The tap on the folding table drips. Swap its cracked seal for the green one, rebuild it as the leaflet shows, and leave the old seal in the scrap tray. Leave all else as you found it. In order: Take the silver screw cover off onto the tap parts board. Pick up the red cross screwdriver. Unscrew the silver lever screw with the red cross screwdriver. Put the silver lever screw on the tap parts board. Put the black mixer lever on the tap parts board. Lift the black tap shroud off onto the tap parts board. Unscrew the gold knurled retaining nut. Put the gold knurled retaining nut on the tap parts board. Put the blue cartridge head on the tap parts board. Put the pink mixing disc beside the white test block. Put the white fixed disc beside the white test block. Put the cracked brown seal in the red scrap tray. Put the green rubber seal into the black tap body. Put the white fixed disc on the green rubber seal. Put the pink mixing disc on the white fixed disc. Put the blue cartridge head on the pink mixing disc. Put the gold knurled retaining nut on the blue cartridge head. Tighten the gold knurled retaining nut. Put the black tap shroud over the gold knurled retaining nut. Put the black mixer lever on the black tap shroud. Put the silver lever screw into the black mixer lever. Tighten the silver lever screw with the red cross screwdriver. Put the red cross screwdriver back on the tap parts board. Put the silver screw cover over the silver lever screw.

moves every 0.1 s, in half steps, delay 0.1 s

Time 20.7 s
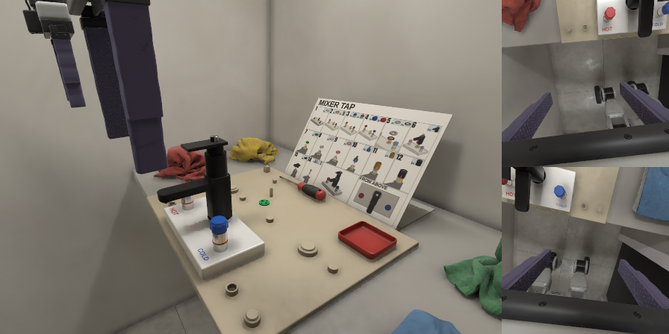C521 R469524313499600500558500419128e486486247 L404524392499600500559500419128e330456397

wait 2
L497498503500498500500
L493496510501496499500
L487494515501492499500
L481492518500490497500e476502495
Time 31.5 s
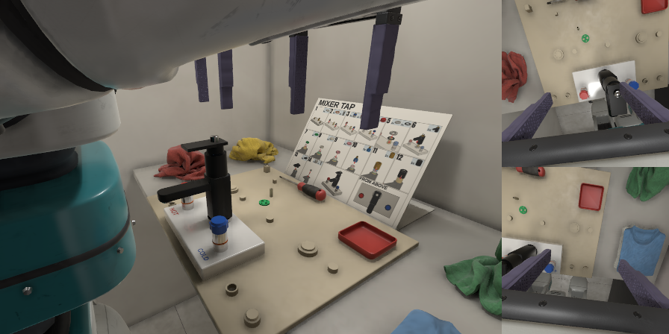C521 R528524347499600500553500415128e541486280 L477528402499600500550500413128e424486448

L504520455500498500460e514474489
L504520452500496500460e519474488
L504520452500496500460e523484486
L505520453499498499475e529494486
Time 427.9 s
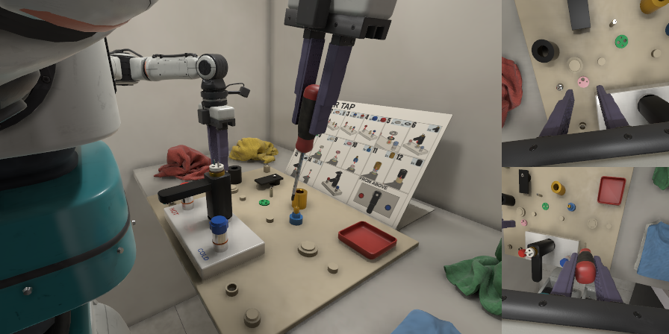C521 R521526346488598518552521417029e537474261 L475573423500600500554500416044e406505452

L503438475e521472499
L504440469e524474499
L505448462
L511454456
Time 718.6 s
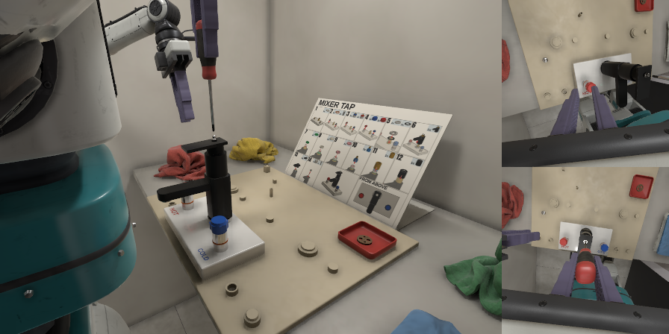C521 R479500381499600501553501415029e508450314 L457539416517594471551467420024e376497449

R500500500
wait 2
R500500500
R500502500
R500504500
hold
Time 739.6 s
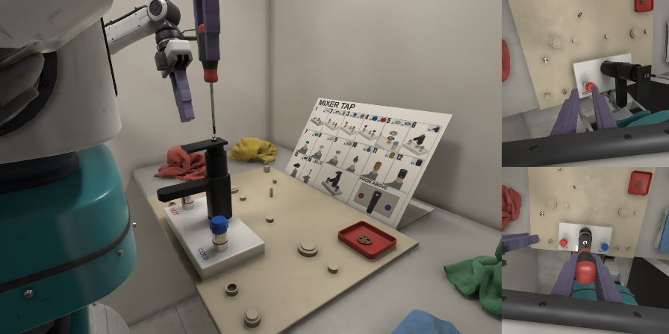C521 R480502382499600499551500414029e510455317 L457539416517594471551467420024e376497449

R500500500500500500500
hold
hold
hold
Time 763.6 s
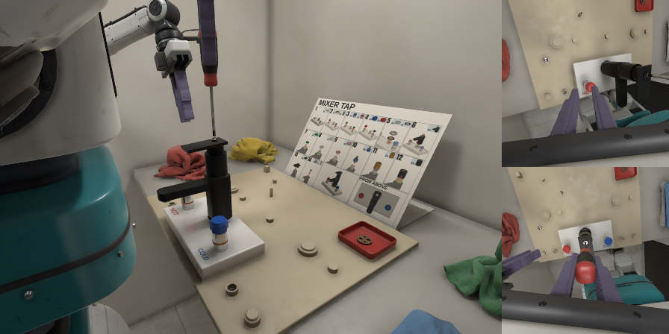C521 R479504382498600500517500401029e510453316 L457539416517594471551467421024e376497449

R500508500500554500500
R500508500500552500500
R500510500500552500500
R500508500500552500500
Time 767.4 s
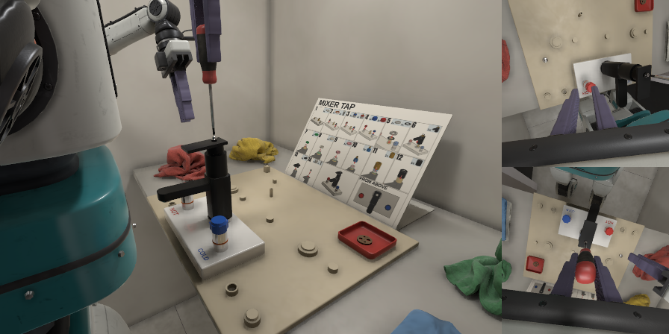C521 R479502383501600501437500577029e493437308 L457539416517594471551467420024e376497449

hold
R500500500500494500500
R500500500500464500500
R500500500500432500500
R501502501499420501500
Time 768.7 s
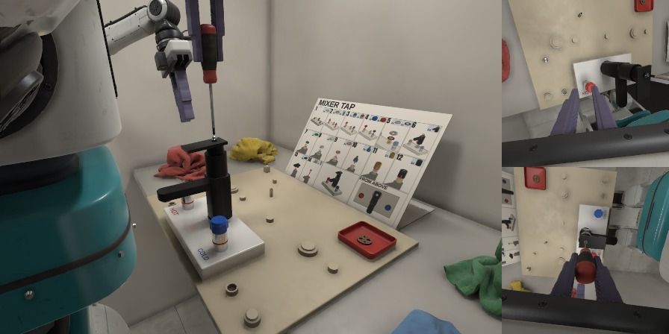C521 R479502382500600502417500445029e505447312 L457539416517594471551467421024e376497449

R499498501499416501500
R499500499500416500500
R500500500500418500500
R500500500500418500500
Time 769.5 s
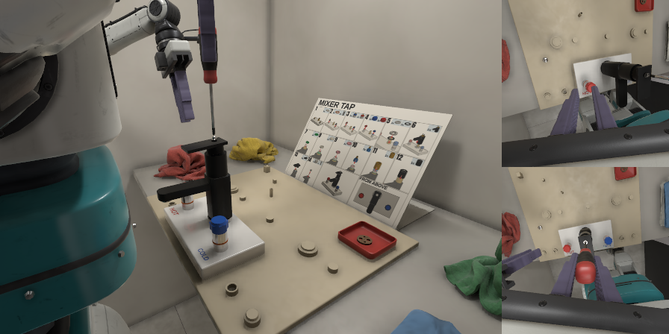C521 R479502382498600500530500405029e511456317 L457539416517594471551467421024e376497449

R500498500500424500500e500500503
R500500500500454500500e499498501
R500500500500484500500
hold
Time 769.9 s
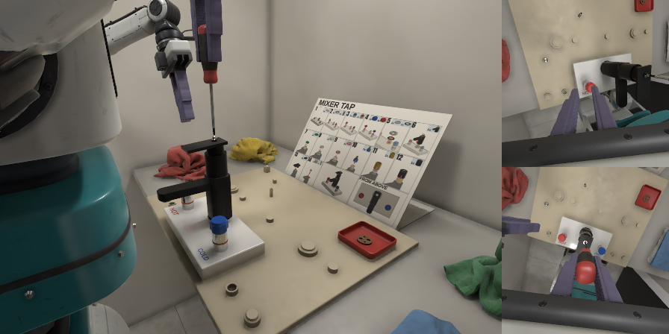C521 R480502382498600499568500427029e510455317 L457539416517594471551467420024e376497449

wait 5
R499500501
hold
hold
hold
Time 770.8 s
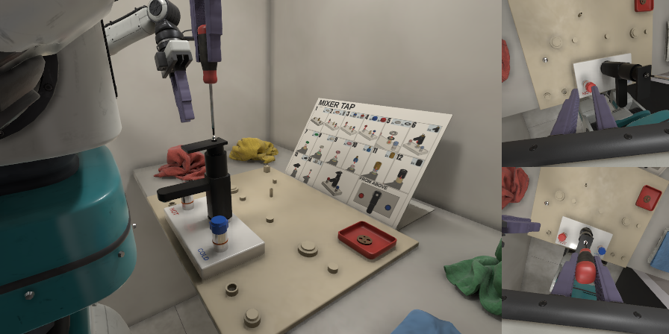C521 R480502382498600499568500427029e510455317 L457539416517594471551467421024e376497449

hold
hold
hold
hold
hold
R503500500
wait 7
R500500500
R500502500
R500506500
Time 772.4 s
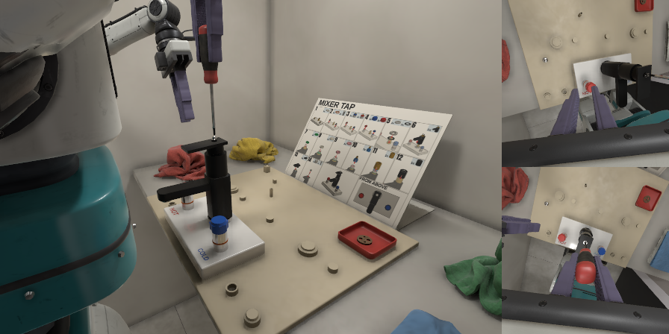C521 R480502382498600499568500427029e510456317 L457539416517594471551467421024e376497449

R500506500
R499504501
R500504500
R500506500
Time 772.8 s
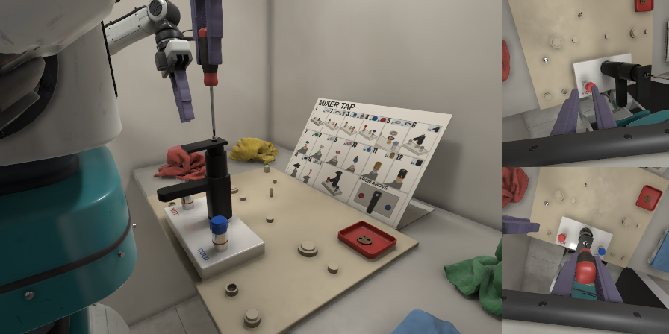C521 R480503382498600499568500427029e511456317 L457539416517594471551467420024e376497449

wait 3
R500504500
hold
hold
R499506501
R500508503
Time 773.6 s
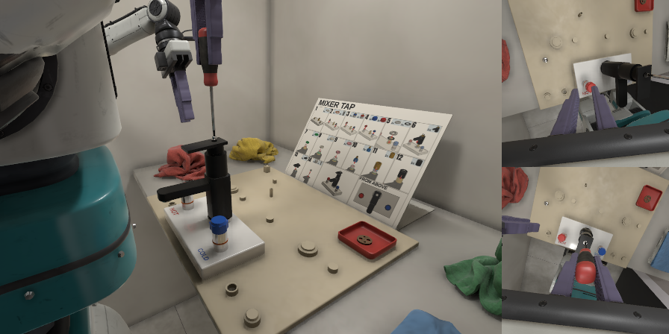C521 R480503382498600499568500427029e511456317 L457539416517594471551467421024e376497449

hold
R500508500500510500500
R500508500500532500500
R500506500500548500500
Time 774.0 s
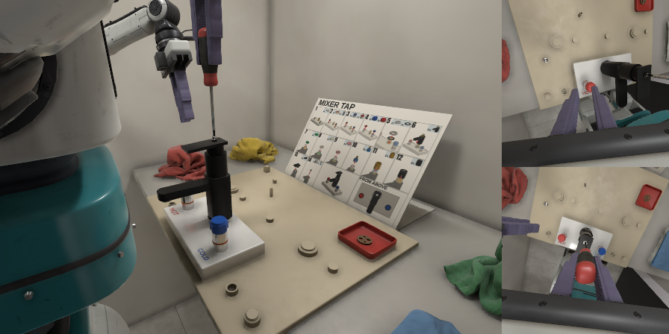C521 R480504382499600499566500425029e510456317 L457539416517594471551467420024e376497449

R500508500500552500500
R500508500500552500500
R500508500500552500500
R500508500500552500500
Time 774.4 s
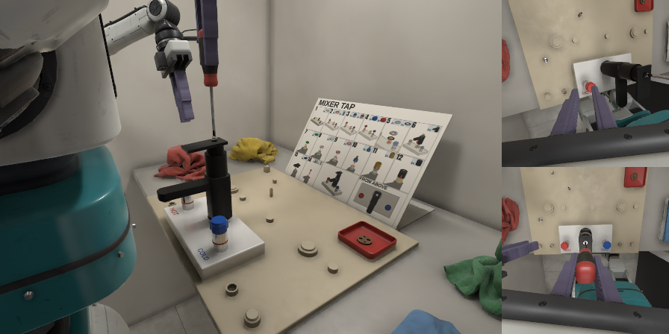C521 R480504382498600500534500406029e510454316 L457539416517594471551467420024e376497449

R500508500500554500500
R500508500500554500500
R497508503499552499500
R500508500500552500500
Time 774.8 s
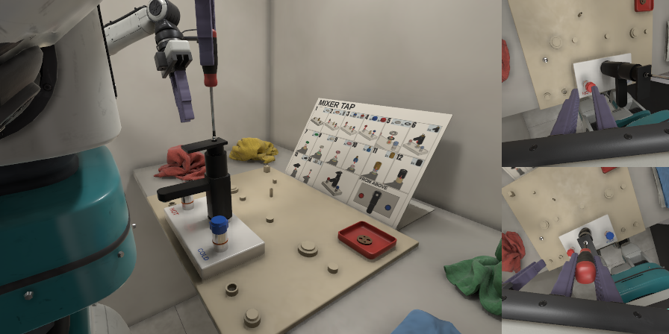C521 R479504382498600501494501400029e509451314 L457539416517594471551467420024e376497449

R500508500500552500500
R503508503499552501500
R503508503499554501500
R500508500500554500500
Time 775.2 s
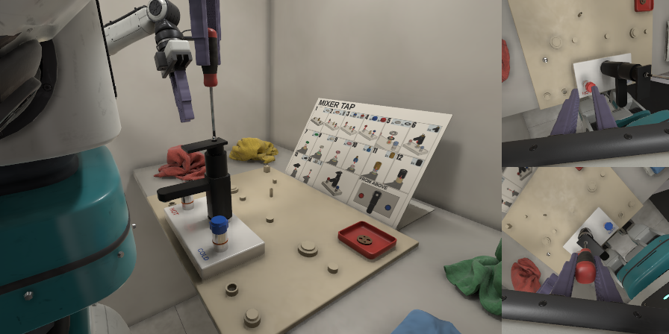C521 R479504382498600501456500410029e507449313 L457539416517594472551467420024e376497449

R499508499501552499500
R499508501499552499500
R500510500500552500500
R500508500500552500500
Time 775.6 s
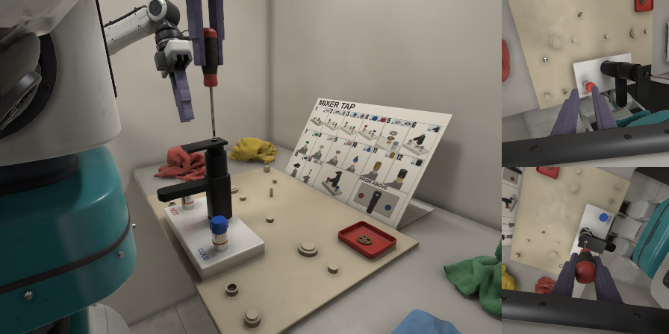C521 R479504382499600501424500435029e505447312 L457539416517594472551467420024e376497449

R500508500500552500500
R500510500500554500500
R500508500500554500500
R501508504497552500500
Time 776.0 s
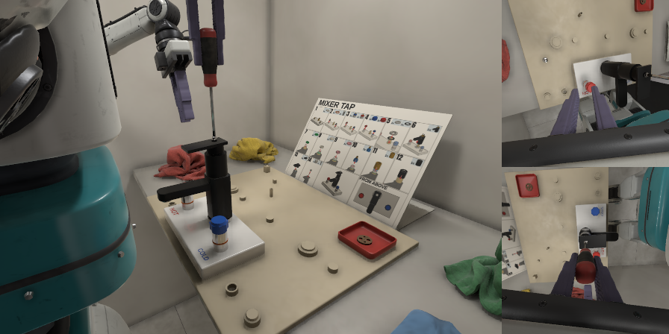C521 R479504382500600502405500470029e503444310 L457539416517594471551467420024e376497449

R501510504497552500500
R500510500500552500500
R499508499501552499500
R500508500500554500500
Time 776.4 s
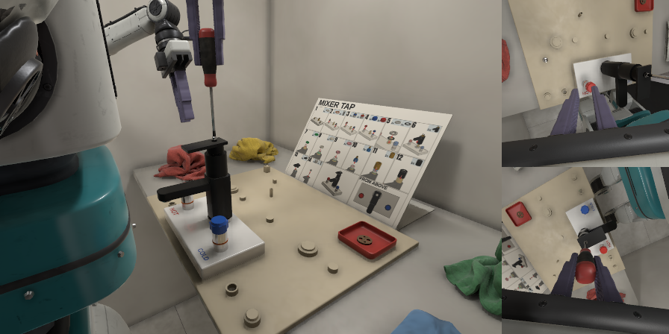C521 R479504383500600501400500509029e500442310 L457539416517594471551467421024e376497449

R500508500500554500500
R500510500500552500500
R500510500500552500500
R499508501499552499500
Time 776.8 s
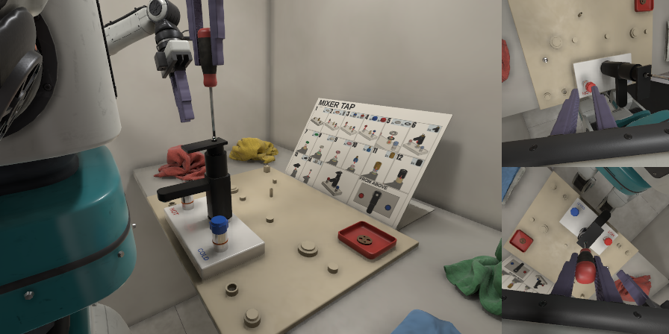C521 R479504383501600502412500548029e497439309 L457539416517594471551467420024e376497449

R499508501499552499500
R500504500500538500500
R500498500500514500500
R500498500500498500500
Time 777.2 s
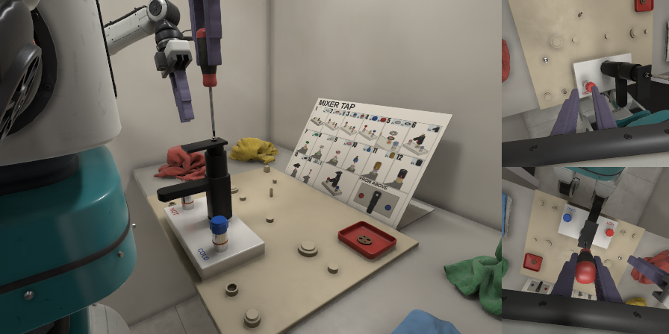C521 R479504383501600501434500575029e493437308 L457539416517594471551467421024e376497449

R500498500500492500500
R500498500500492500500
R500496500
R500496500
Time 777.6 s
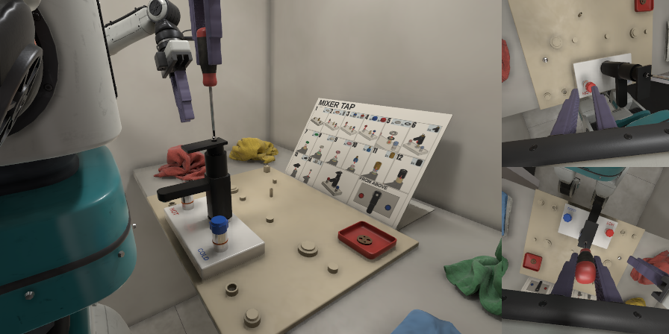C521 R479503383501600501431500573029e493438308 L457539416517594471551467421024e376497449

R500494500
hold
hold
hold
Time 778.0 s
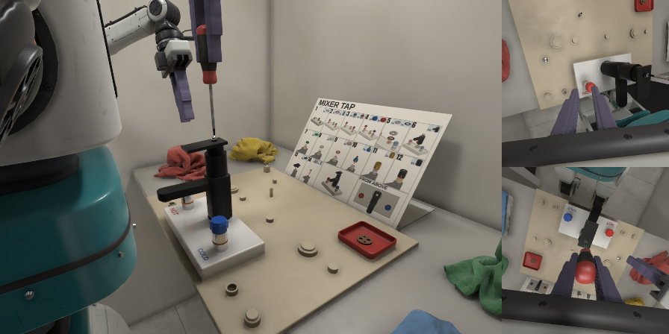C521 R479502383501600501431500573029e493438308 L457539416517594471551467420024e376497449

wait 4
R500500500500480500500
R500500500500446500500
R500500500500424500500
R500500500500418500500
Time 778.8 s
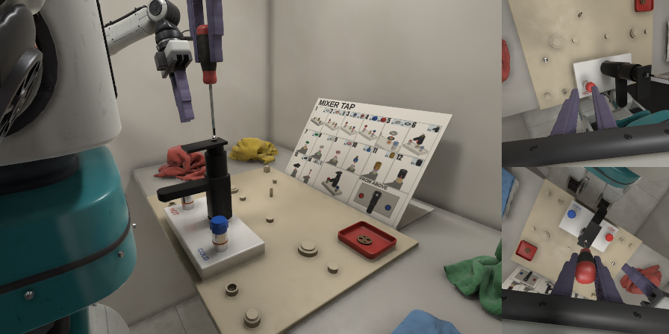C521 R479502383501600501414501551029e495439309 L457539416517594471551467421024e376497449

R500498503499418501500
R500498503499418501500e521518508
R499500499500418500500e520516506
R500500497501416501500e521518505
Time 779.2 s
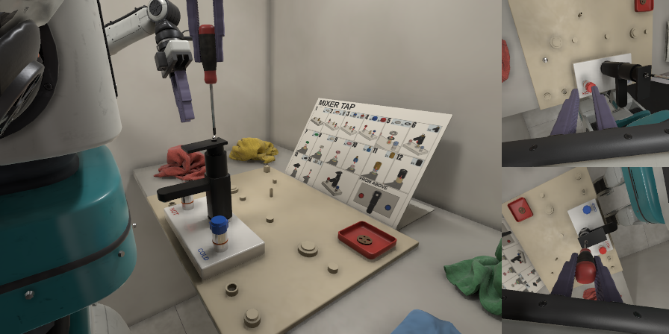C521 R479502383500600501400500490029e501443311 L457539416517594471551467421024e376497449

R499502499500416500500
R499500501500418500500
R500500500500418500500
R501500501499416501500
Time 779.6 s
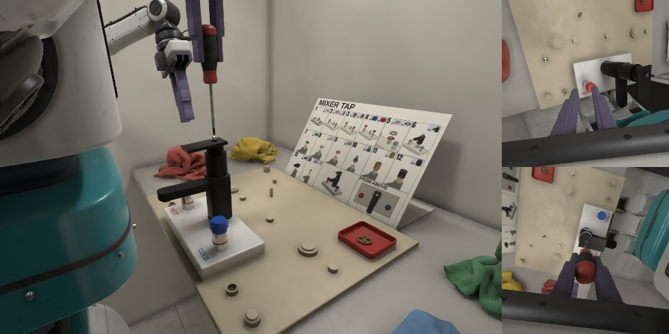C521 R479502383499600502426501433029e505447313 L457539416517594471551467421024e376498449

R501500501499416501500
R500500500500418500500
R500500500500418500500e508512509
R499500499500416500500e505512509
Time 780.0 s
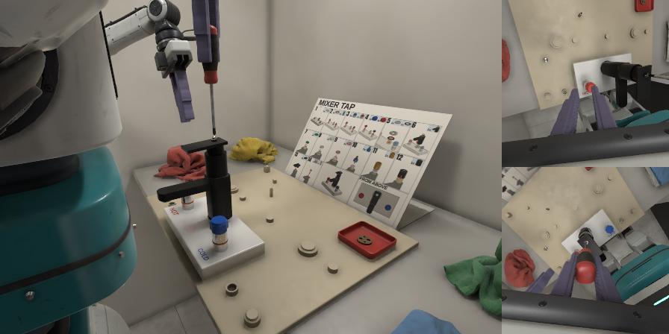C521 R479502382498600500481500402029e509453315 L457539416517594471551467421024e376498449

R499500499500416500500
R500500500500418500500e503510506
R500500500500418500500e499500501
R500500500500416500500e500502503
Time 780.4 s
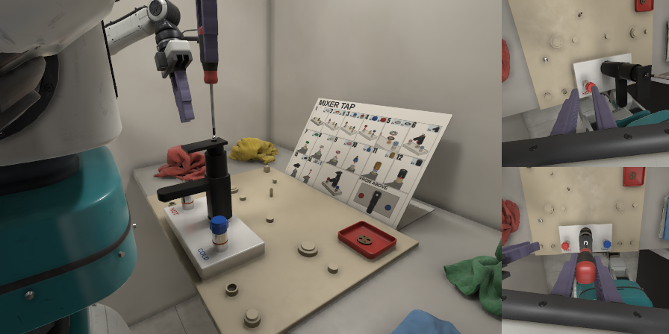C521 R480502382498600499543500410029e510456317 L457539416517594471551467421024e376498449

R500500500500436500500e499500501
R500500500500470500500
hold
hold
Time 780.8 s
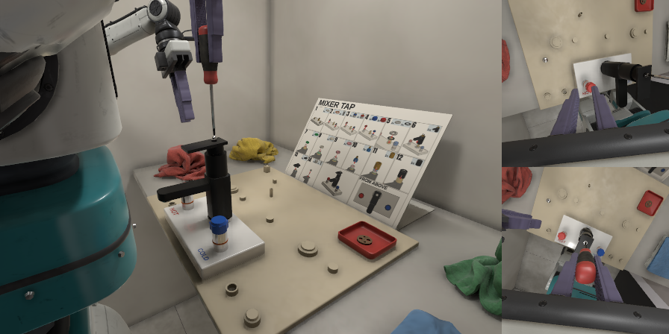C521 R480502382498600499574500432029e510456317 L457539416517594471551467421024e376498449

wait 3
R500502500
R500504500
R500506500
R501506499
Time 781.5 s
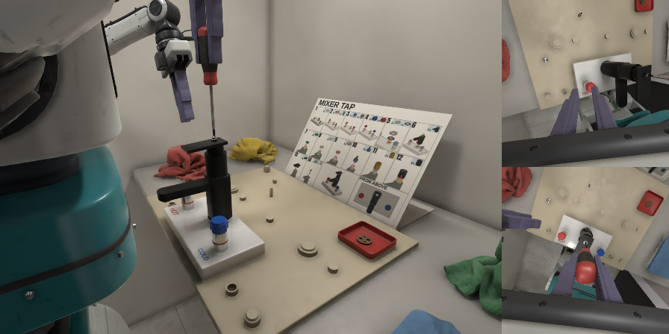C521 R480503382499600499573500432029e510456317 L457539416517594471551467421024e376497449

R501504499
R500506500
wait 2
R500504500
hold
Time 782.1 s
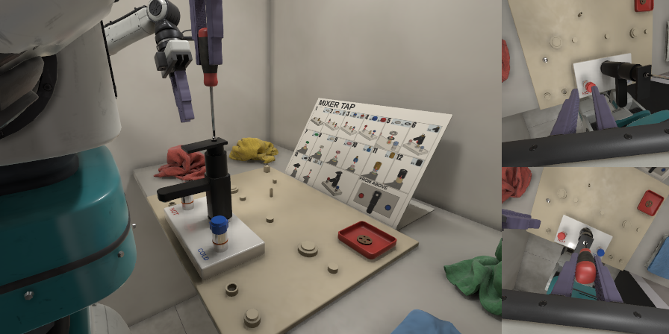C521 R480503382499600499573500432029e511456317 L457539416517594471551467420024e376497449

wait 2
R501506501
R501508501
hold
R500508500500510500500
R500508500500532500500
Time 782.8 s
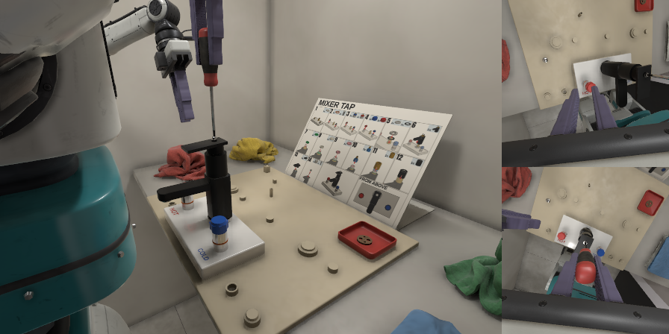C521 R480503382498600499573500432029e511456317 L457539416517594471551467420024e376497449

R500508500500548500500
R500506500500552500500
R499506501499552499500
R499508501499554499500
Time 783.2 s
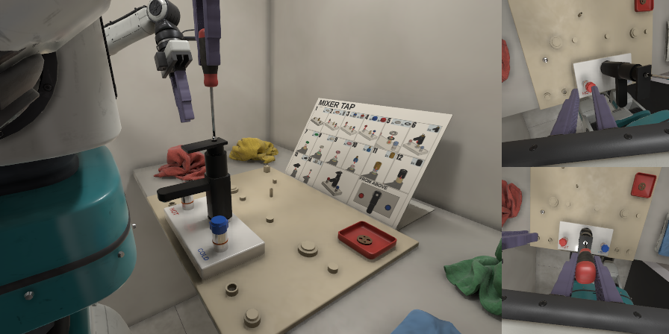C521 R480504382498600500549501413029e510454316 L457539416517594471551467420024e376498449

R500508500500554500500
R500508500500552500500
R500508500500552500500
R500508500500552500500
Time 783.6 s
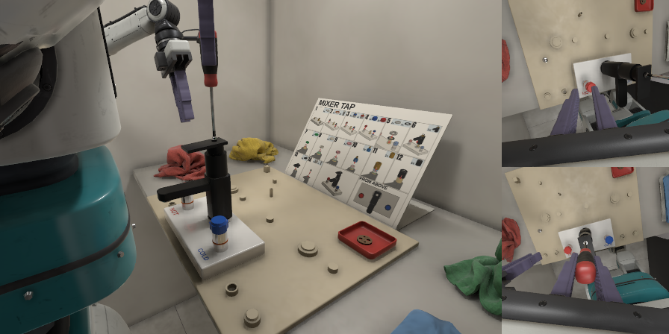C521 R479504382498600500511500401029e509452315 L457539416517594471551467420024e376497449

R500510500500552500500
R500508500500552500500
R501508501499554501500
R501508501499554501500
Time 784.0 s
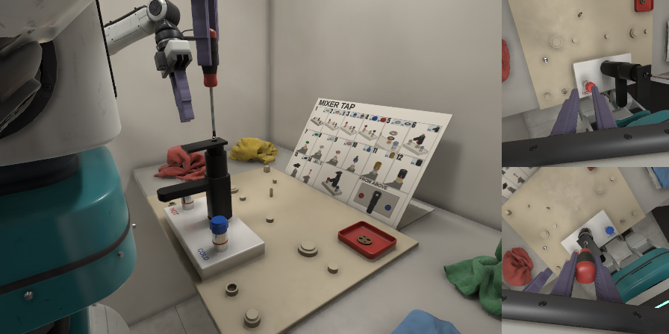C521 R479504382499600501472501404029e507450313 L457539416517594471551467420024e376497449

R499508501499552499500
R499510501499552499500
R500508500500552500500
R500508500500552500500
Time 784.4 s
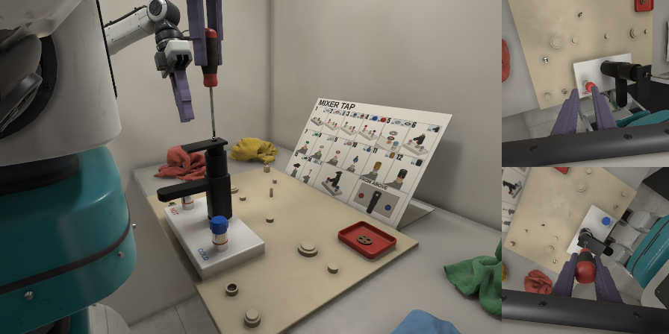C521 R479504382499600501436500423029e505447312 L457539416517594471551467420024e376497449

R500508500500554500500
R500510500500554500500
R500508500500552500500
R501508501499552501500
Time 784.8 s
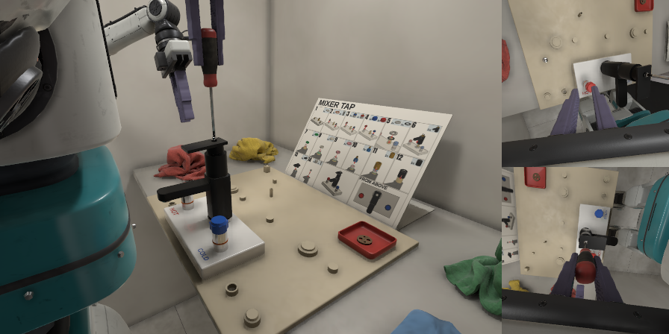C521 R479504382500600502411501454029e503445311 L457539416517594471551467420024e376497449

R503510500499554501500
R499510501499554499500
R499508501499552499500
R499508501499552499500
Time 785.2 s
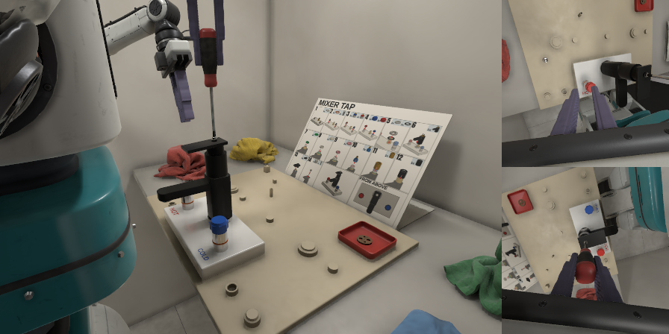C521 R479504383500600502400500493029e500442310 L457539416517594471551467420024e376497449

R501510499500552500500
R500510500500552500500
R500508500500554500500
R500508500500554500500
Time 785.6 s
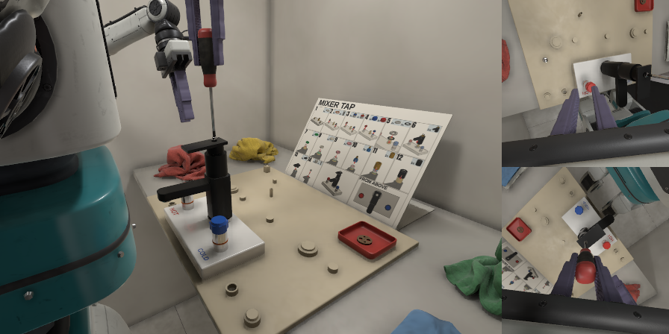C521 R479504383501600502405500532029e497440309 L457539416517594472551467420024e376497449

R501508499500552500500
R499510501499552499500
R500504503497538500500
R501498501
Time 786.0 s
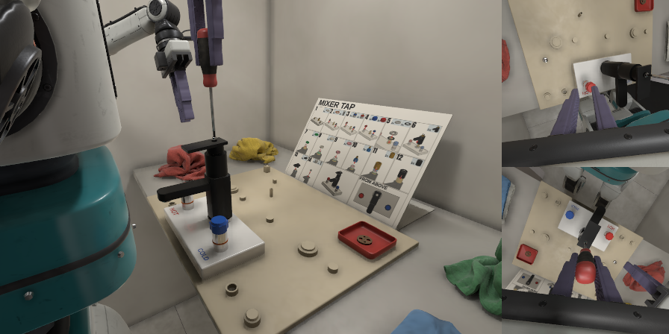C521 R479504383501600501425500566029e494438308 L457539416517594472551467420024e376497449

R500498500500498500500
R500498500500490500500
R500498500500492500500
R500496500
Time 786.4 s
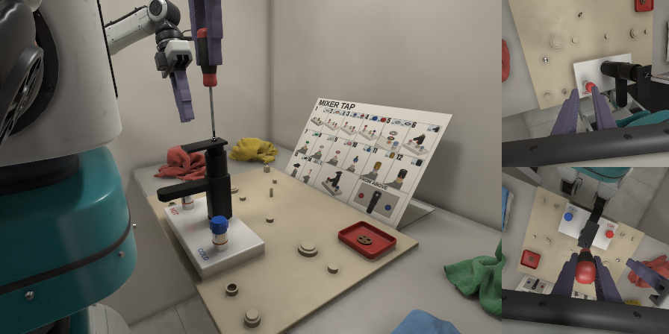C521 R479504383501600500427500569029e493438309 L457539416517594471551467420024e376498449

R500494500
R500494500
R500496500
hold
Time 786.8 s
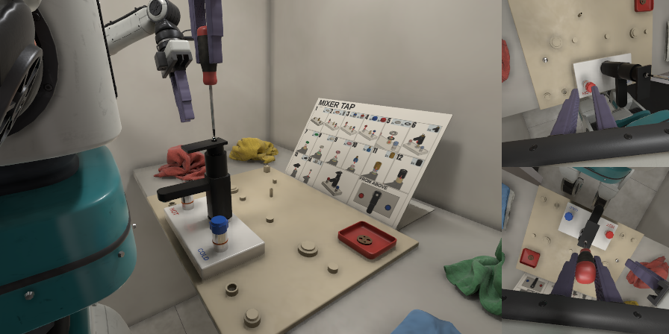C521 R479503383501600501426500568029e493438309 L457539416517594471551467420024e376497449

hold
hold
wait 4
R500500500500480500500
R500500500500446500500
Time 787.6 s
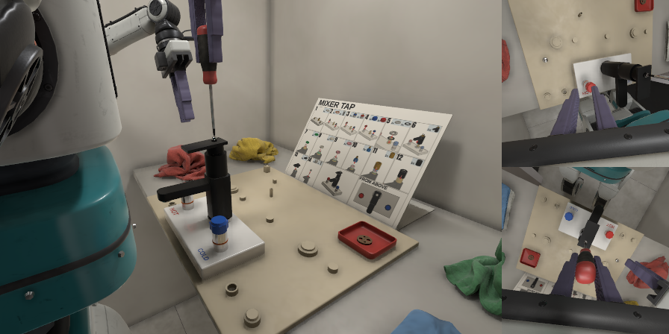C521 R479502383501600501425500566029e493438309 L457539416517594471551467421024e376497449

R499500499500424500500
R500500497501418501500
R500500497501418501500
R499500501500418500500e520516509
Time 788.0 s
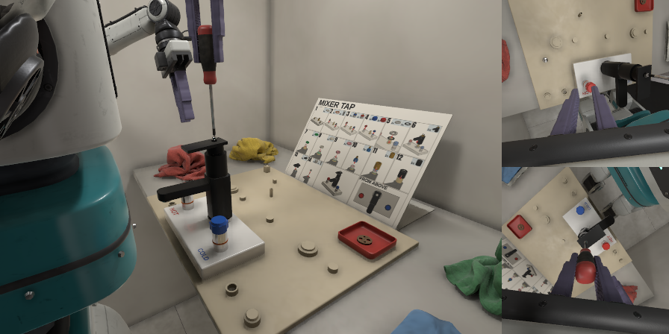C521 R479502383500600502401500515029e499441309 L457539416517594471551467421024e376497449

R500500500500418500500e515516510
R497498500500416500500e518520510
R500500500500416500500e520522512
R500500500500418500500e517520512
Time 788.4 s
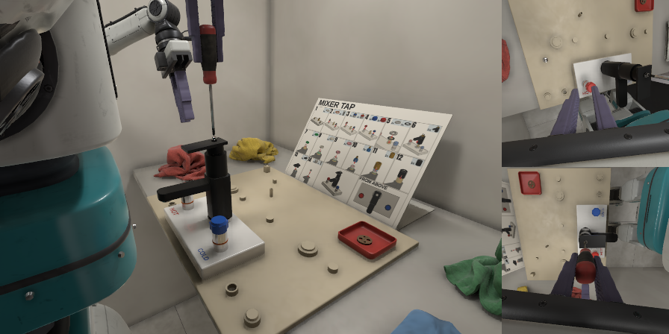C521 R479502382500600502412500453029e503445311 L457539416517594471551467421024e376498449

R500500500500418500500e517520512
R500500500500416500500e515520513
R501500501499416501500e512520513
R499500499500418500500
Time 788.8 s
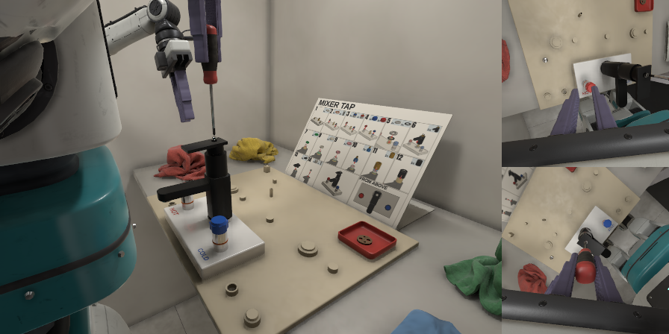C521 R479502382498600501458500409029e507450313 L457539416517594471551467420024e376497449

R500500500500418500500
R500500500500416500500
R500500497500416500500
R501500499500418500500e501508507
